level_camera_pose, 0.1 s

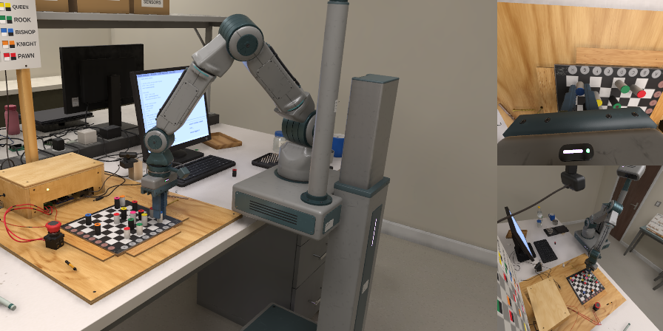R -227 578 1216, 0 100 -1, -44 -1 -90, 15. Base. Camera 622, 2 33 95, 100 -6 0
R443645554500600499456499410015 B500500500

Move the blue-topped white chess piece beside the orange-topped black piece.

R443639554500600499455499410000
